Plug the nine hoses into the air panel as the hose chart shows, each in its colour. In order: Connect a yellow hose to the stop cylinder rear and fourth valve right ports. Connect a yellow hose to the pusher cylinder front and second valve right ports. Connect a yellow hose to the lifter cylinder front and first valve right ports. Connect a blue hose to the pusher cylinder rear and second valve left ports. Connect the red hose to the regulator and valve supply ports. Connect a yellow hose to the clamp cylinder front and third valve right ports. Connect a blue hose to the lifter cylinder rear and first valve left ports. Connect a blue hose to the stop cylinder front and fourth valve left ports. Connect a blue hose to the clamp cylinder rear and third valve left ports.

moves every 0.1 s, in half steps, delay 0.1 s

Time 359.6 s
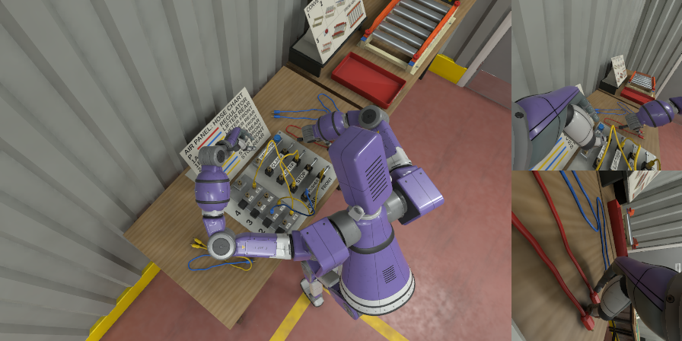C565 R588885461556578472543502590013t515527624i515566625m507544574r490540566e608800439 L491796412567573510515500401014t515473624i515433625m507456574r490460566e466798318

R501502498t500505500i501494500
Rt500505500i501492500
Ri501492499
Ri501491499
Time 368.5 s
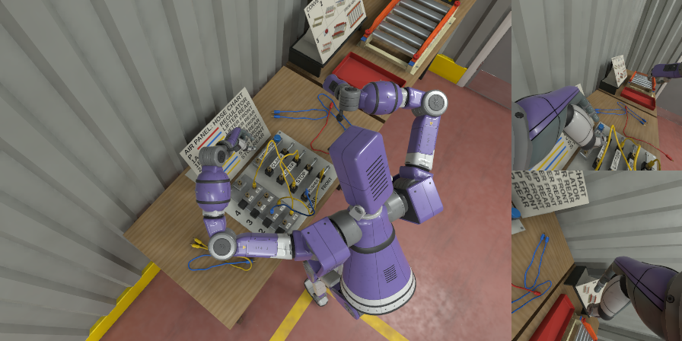C565 R577796475546569555423500564013t515527624i515567625m506544574r490540566e648769433 L491796412567573510515500401014t515473624i515433625m507456574r490460566e467798318

B495482511
R502500501 L502500501 B494479513
B493476515
B491473517
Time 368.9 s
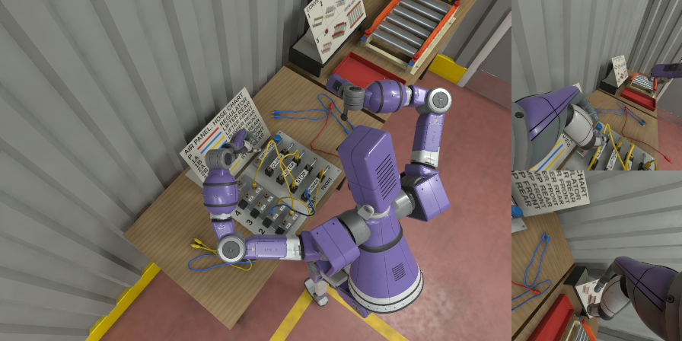C565 R580796476544569557421500561013t515527624i515567625m506544574r490540566e652769436 L496796410567573512518500402014t515473624i515433625m507456574r490460566e475798315

B491471518
B490468520
B489465521
L502500501500502500500 B489464522
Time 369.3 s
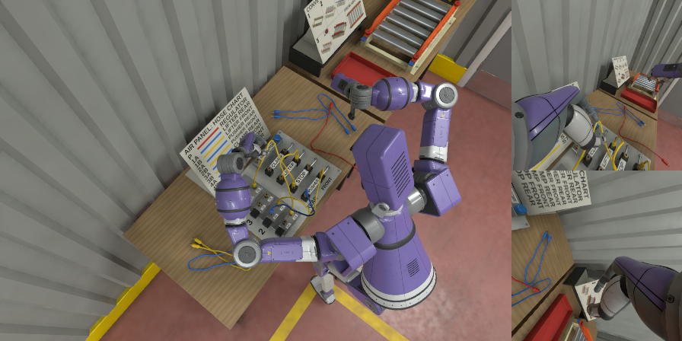C565 R584795477541569559418500557013t515527624i515567625m506544574r490540566e659769441 L504796407566573516524500403014t515473624i515433625m507456574r490460566e488798311

B489462523
B488461524
B488460525
B488460525
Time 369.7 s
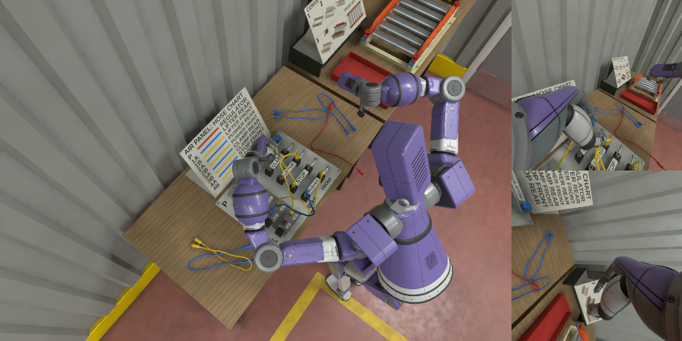C565 R590796480537569562414500552013t515527624i515567625m506544574r490540566e667769449 L515796404565573520529500404014t515473624i515433625m507456574r490460566e506798308

B488459525
B488459525
B488459525
B488461524
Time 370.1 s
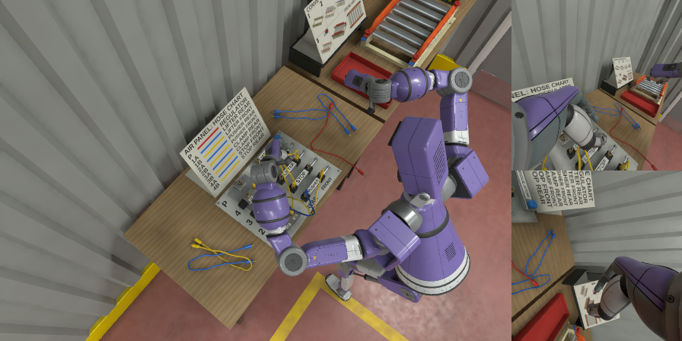C565 R597796483533569564411500545013t515527624i515567625m506544574r490540566e675769458 L527796402564573525536500407014t515473624i515433625m507456574r490460566e525798305

B488462523
L498500499 B488463523
B489464522
B490466521
